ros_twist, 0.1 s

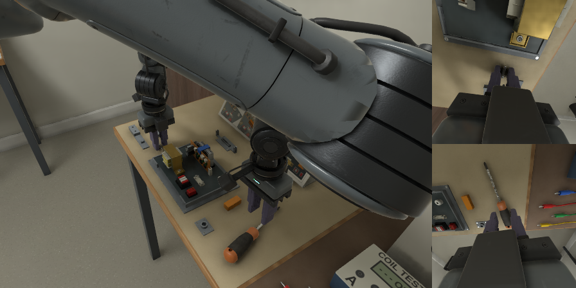R 363 -271 97, 0 0 -100, 9 -100 -1, 30. L 318 153 14, 0 0 -100, -100 0 0, 18. Base. Camera 47 -577 630, 43 65 -63, 84 -55 0

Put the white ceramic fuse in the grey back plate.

right_twist: {linear: {x: 0.000, y: 0.000, z: 0.000}, angular: {x: 0.00, y: 0.00, z: 0.00}}
right_gripper: {position: 0.030}
left_twist: {linear: {x: 0.000, y: 0.000, z: 0.000}, angular: {x: 0.00, y: 0.00, z: 0.00}}
left_gripper: {position: 0.014}
cmd_vel: {linear: {x: 0.000, y: 0.000}, angular: {z: 0.00}}
